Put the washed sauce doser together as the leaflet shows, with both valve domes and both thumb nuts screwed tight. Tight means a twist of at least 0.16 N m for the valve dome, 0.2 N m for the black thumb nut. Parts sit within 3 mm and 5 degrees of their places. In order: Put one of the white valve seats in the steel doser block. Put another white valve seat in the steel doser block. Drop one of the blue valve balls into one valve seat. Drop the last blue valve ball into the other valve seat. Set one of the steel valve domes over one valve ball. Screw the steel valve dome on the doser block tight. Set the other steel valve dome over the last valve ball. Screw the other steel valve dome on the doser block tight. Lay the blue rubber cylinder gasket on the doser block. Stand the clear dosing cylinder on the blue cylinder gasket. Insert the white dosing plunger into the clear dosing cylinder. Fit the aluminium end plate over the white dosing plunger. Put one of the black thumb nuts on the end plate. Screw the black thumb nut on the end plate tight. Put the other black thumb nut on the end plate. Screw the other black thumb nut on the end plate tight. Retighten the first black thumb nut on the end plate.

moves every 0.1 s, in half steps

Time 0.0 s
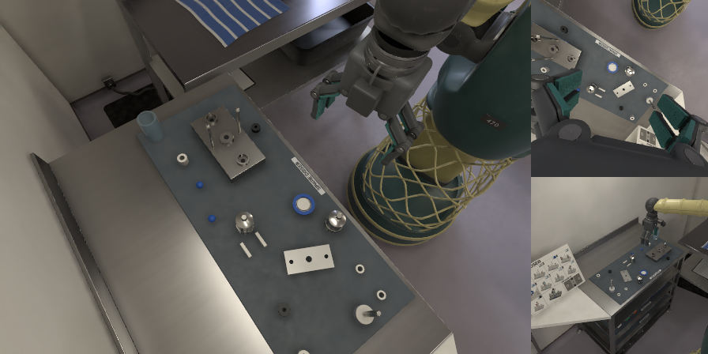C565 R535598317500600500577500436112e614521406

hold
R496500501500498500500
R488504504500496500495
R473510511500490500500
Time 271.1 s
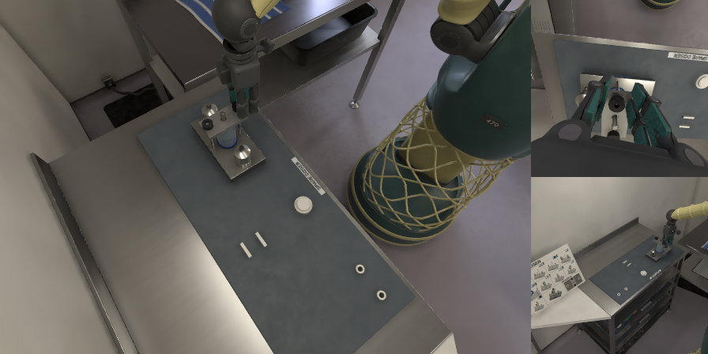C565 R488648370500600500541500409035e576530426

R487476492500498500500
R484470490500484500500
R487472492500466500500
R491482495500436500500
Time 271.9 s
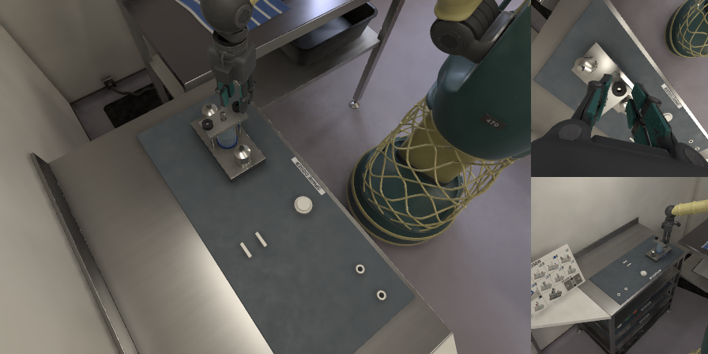C565 R484642368500600500595500469035e565537444

R502500498500400500500e451544569
R500500500500400500500
R500500500500398500500
R502500498500398500500
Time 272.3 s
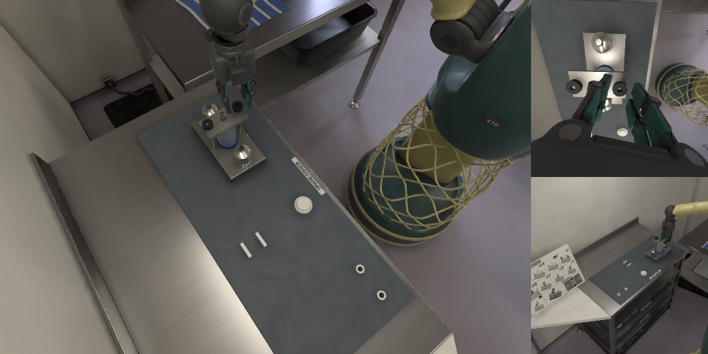C565 R484642368500600500590500543035e555546458

R502500500500400500500
R502500500500400500500e456554550
R500500500500398500500
R500500500500398500500
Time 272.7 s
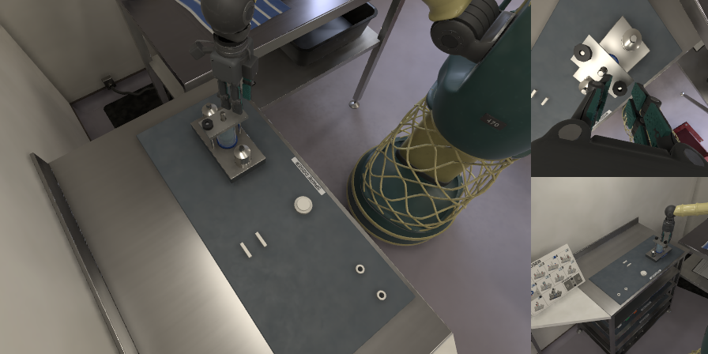C565 R484642368500600500535500594035e546557468

R502500500500398498500
R504500499500398498500
R502500500500404500500e470548525
R500508498500426500500
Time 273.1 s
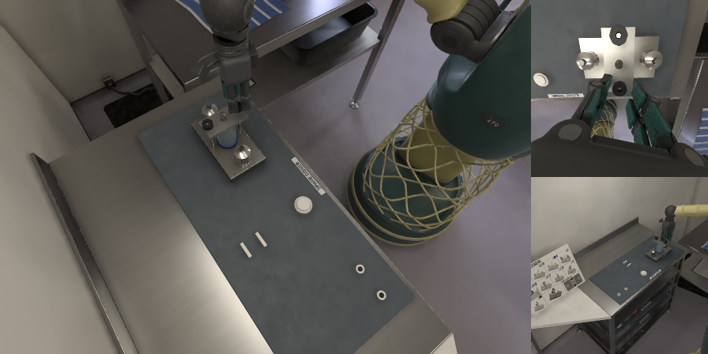C565 R484642368500600500462500593035e539568474

R502516498500452500500
R504520497500476500500
R504520497
R502516500
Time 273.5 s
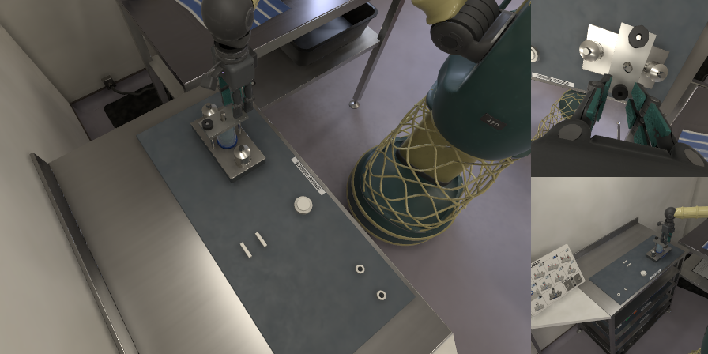C565 R484646368500600500442500581035e536571475

R500512500
hold
hold
hold
hold
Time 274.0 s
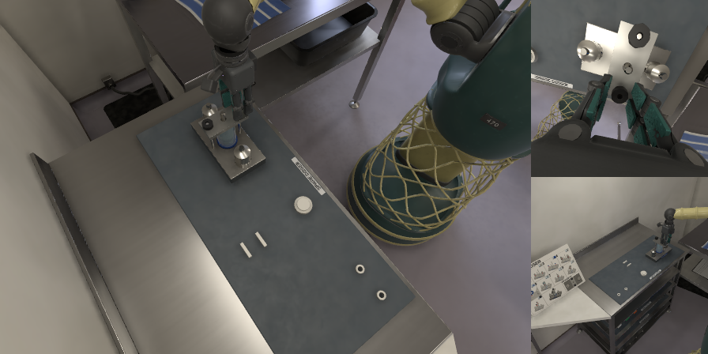C565 R484648368500600500442500582035e536572475

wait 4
R502498500500500500465
hold
hold
hold
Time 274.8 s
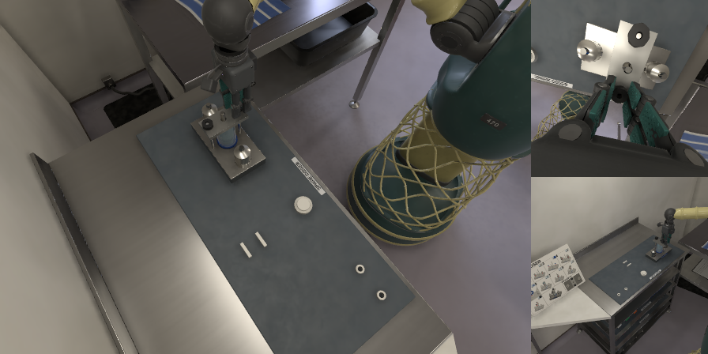C565 R484647368500600500442500582024e536572475

hold
R502500498
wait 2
R502502498500516500500
R502502498500536500500
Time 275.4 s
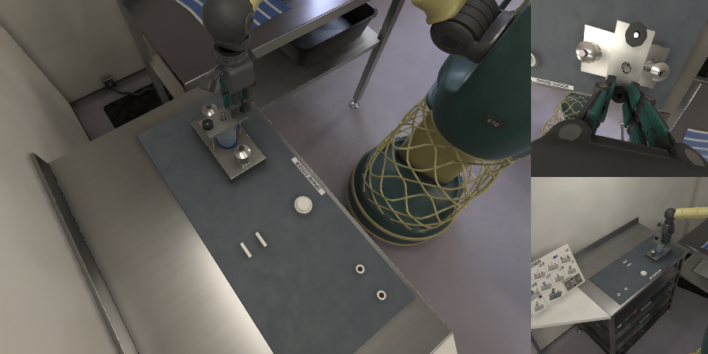C565 R484647368500600500449500586023e536571475

R502502498500562500500e514478489
R502502498500586500500
R502502500500600500500
R502502498500602500500e530452473
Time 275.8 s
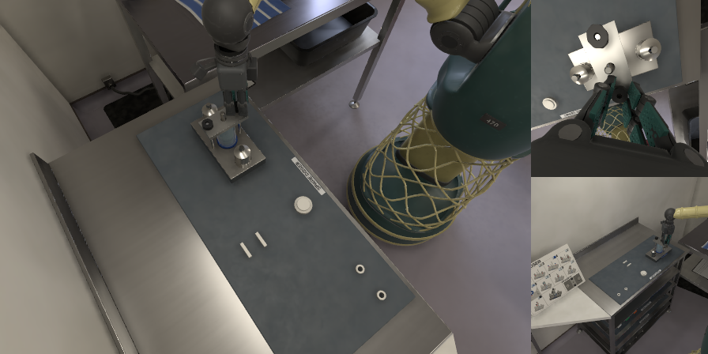C565 R484648368500600500510500599023e541564471

R502502498500600500500
R502502498500600500500
R502502498500602500500e536450460
R502502498500602500500
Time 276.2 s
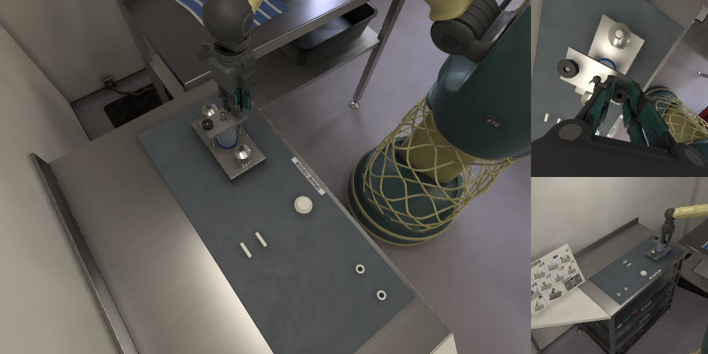C565 R484648368500600500575500566023e548554464

R502502498502600500500
R502502498502600500500e541452444
R502502498502600500500
R502502500502600500500
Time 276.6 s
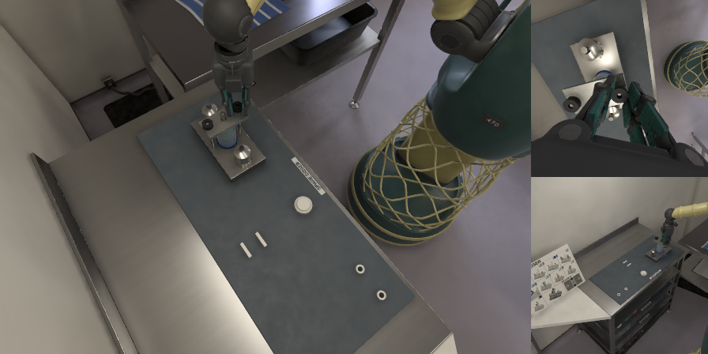C565 R484648368500600500600500506023e557543452

R502502498502602500500
R502502498502602500500e545466428
R502502498502600500500
R502502498500600500500
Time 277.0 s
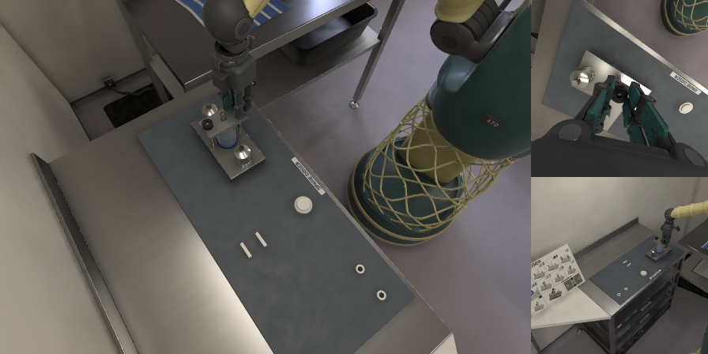C565 R484648368500600500570500429023e567536437

R502502498500600500500
R502502498502600500500
R502502498500600500500
R502502498500600500500
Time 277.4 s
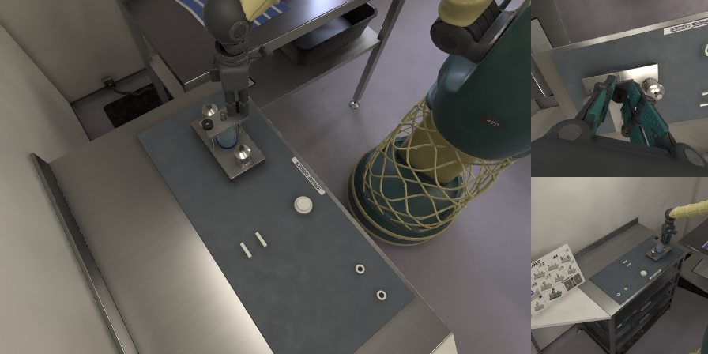C565 R484648368500600500503500400023e576531419

R502502498500600500500e535498417
R502502498500600500500
R502502498500600500500
R502502498500600500500
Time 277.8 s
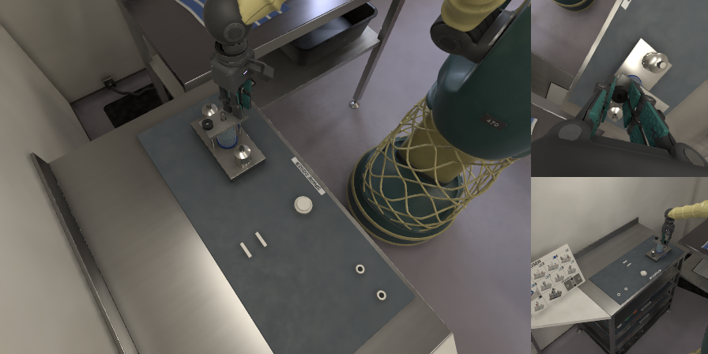C565 R484648368500600500434499425023e584531401

R502502498500598500500
R502502498500600500500
R502502498502600500500
R502502498502600500500
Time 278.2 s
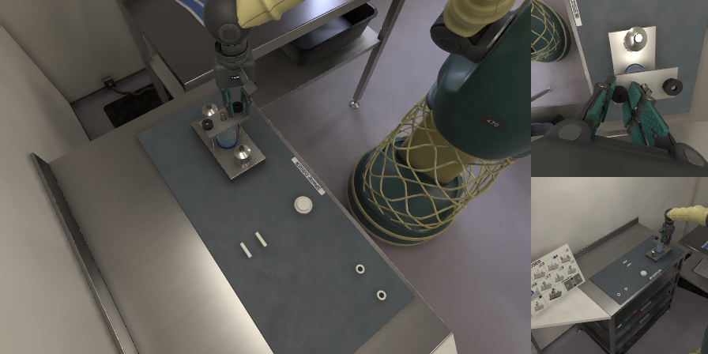C565 R484648368500600500401500490023e591536382

R502502498500600500500
R502502498500600500500
R502502500500600500500
R502502500500594500500
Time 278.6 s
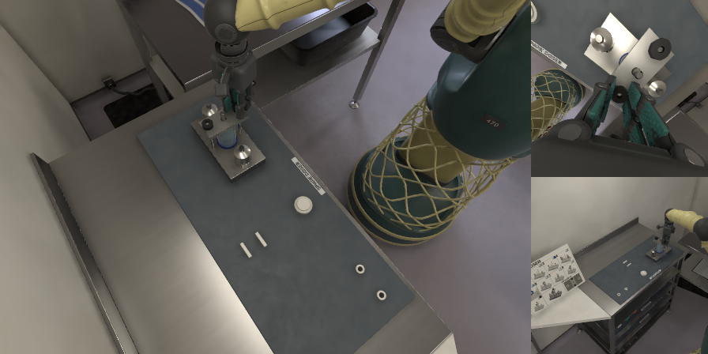C565 R484648368499600500420500560023e596544366

R502502500500572498500
R502502498500548498500
R502502500500524500500
hold
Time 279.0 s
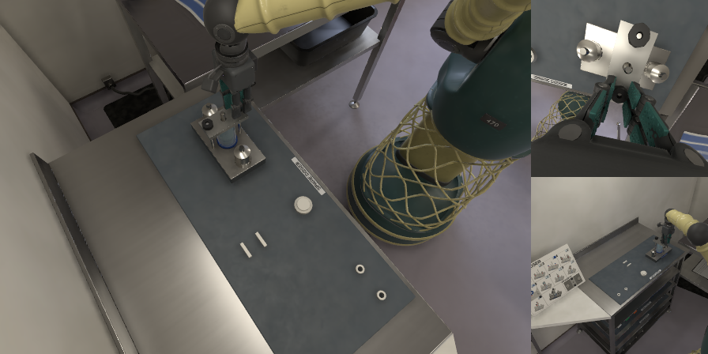C565 R484648368499600500442500582023e597549358

hold
hold
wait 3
R502502498500500498515
R502502498500500498510
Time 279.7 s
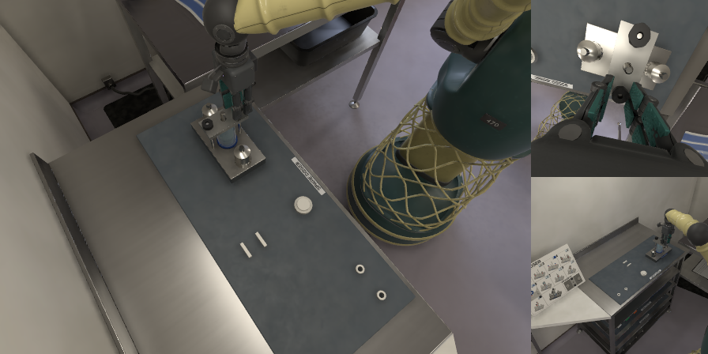C565 R484648368500600500443500582030e597549358

R500502500
hold
R502492502
R502480500
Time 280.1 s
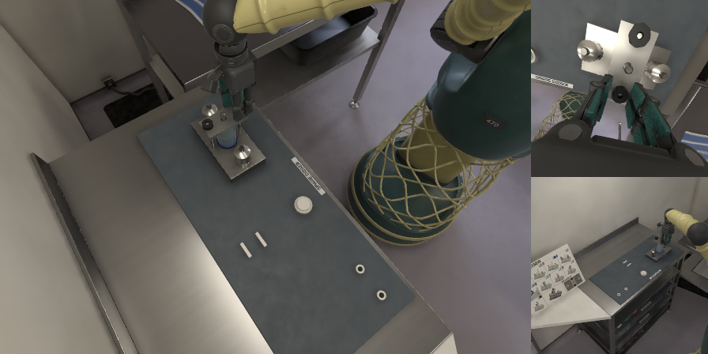C565 R484647368500600500443500582033e597549359

R502472500500490502500
R500470500500476500500
R500476500500452500500
R498490502500420500500
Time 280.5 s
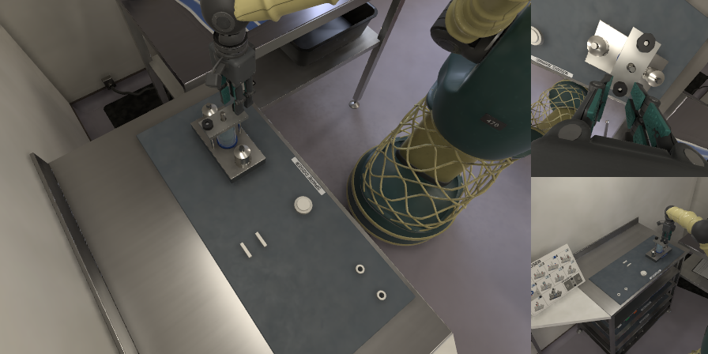C565 R484642368500600500423500564033e598545363

R500498502500400500500
R500498500500394500500
R500498500500394500500
R502498500500392500500
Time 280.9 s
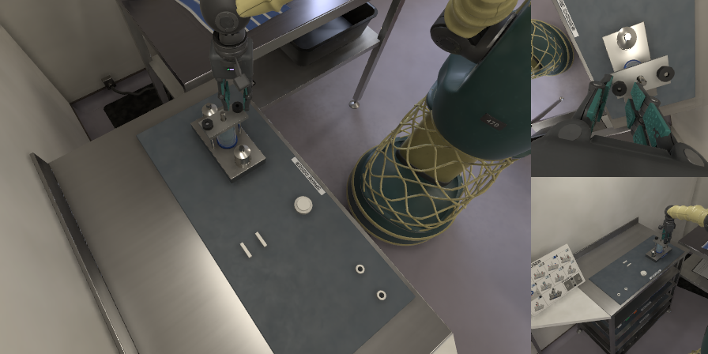C565 R484642368500600500401500489033e594536379

R502498500500394500500
R502498500500394500500
R502500498500394500500
R500500500500394500500
